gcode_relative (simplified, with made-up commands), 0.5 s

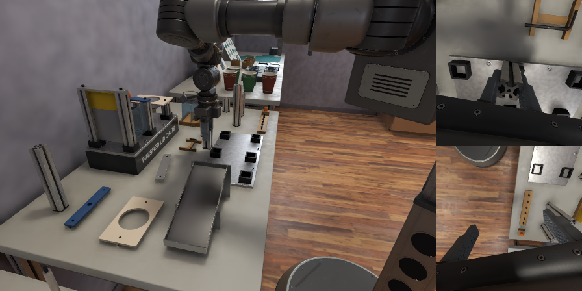R 485 -90 1158, 0 0 -100, 54 84 0, 110. L 531 294 899, 0 1 -100, 51 -86 -1, 30. Base. Camera -146 775 1301, 69 -54 -47, -61 -79 1

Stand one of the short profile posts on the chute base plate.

T1 G91 G1 X-0.1 Y-0.3 Z0.2
T2 G91 G1 X57.1 Y-102.4 Z0.6 A0.0 B0.0 C5.3 S0.3
